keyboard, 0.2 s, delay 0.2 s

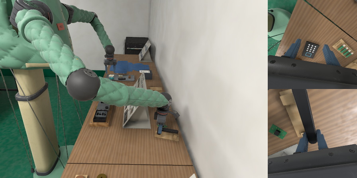R 182 675 864, 0 100 -1, -24 -1 -97, 24. L -204 565 1578, 0 100 0, 94 0 34, 64. Base. Camera 745, 1 42 91, 100 -3 0

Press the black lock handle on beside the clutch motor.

R> a51 r16 w4 q1 x23
